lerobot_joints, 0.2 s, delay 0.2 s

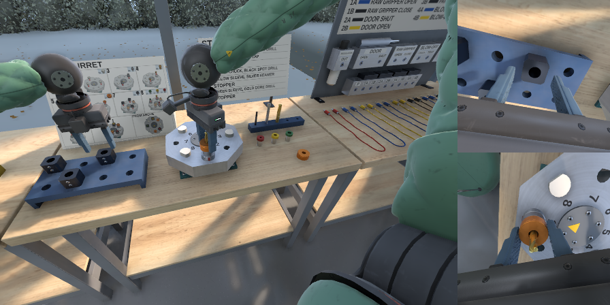R joints 145 37 -140 133 -62 57 144, 548 -155 125, 0 1 -100, 97 25 0, 41. L joints 98 44 -91 114 97 -91 60, 698 136 102, 0 -1 -100, -16 -99 1, 58. Torso joints 490. Base. Camera 138 -35 457, 69 -32 -65, -41 -91 0
{"right_j1.pos": 144.9, "right_j2.pos": 36.8, "right_j3.pos": -139.6, "right_j4.pos": 132.8, "right_j5.pos": -62.3, "right_j6.pos": 57.0, "right_j7.pos": 144.3, "right_grip.pos": 37, "left_j1.pos": 97.8, "left_j2.pos": 44.0, "left_j3.pos": -91.0, "left_j4.pos": 113.5, "left_j5.pos": 96.7, "left_j6.pos": -91.4, "left_j7.pos": 60.5, "left_grip.pos": 53, "t1.pos": 489.8, "forward.pos": 0.0, "left.pos": 0.0, "turn_left.pos": 0.0}

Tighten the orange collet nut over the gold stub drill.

{"right_j1.pos": 141.5, "right_j2.pos": 39.5, "right_j3.pos": -135.3, "right_j4.pos": 132.9, "right_j5.pos": -65.0, "right_j6.pos": 61.1, "right_j7.pos": 148.7, "right_grip.pos": 51, "left_j1.pos": 97.8, "left_j2.pos": 44.0, "left_j3.pos": -91.0, "left_j4.pos": 113.5, "left_j5.pos": 96.7, "left_j6.pos": -91.4, "left_j7.pos": 60.5, "left_grip.pos": 53, "t1.pos": 489.9, "forward.pos": 0.0, "left.pos": -0.1, "turn_left.pos": 0.0}
